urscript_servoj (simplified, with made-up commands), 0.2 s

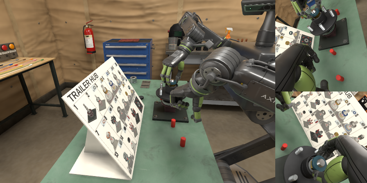R joints 124 16 -99 114 -98 60 -110, 388 85 164, 5 2 -100, 80 60 5, 31, tips 15 24 124, 24 69 125, 5 69 124, -10 43 56, -22 42 51. L joints -29 92 49 119 120 -74 -31, 346 305 134, 0 -1 -100, -46 89 -1, 28, tips 16 -17 107, 16 -76 107, 6 -44 74, -10 -40 66, -22 -39 59. Torso joints 321. Base. Camera 428 748 423, 16 -89 -43, -99 -17 -2
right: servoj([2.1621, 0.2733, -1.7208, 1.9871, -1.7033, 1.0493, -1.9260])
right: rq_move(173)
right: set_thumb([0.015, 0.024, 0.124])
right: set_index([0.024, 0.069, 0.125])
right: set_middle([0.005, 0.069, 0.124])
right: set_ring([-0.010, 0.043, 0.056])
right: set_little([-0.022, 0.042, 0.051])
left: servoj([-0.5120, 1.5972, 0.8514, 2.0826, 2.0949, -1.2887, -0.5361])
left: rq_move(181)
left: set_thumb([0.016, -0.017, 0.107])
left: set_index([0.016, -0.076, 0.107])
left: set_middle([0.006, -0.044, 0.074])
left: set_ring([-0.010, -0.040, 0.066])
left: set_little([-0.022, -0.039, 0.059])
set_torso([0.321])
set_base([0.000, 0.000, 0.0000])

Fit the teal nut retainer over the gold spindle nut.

right: servoj([2.1493, 0.2683, -1.7340, 1.9934, -1.7206, 1.0434, -1.9144])
right: rq_move(213)
right: set_thumb([0.017, 0.047, 0.117])
right: set_index([0.023, 0.058, 0.122])
right: set_middle([0.006, 0.059, 0.121])
right: set_little([-0.021, 0.042, 0.050])
left: servoj([-0.5127, 1.5987, 0.8508, 2.0793, 2.0964, -1.2885, -0.5384])
left: set_thumb([0.016, -0.016, 0.107])
left: set_index([0.017, -0.075, 0.107])
left: set_ring([-0.010, -0.041, 0.066])
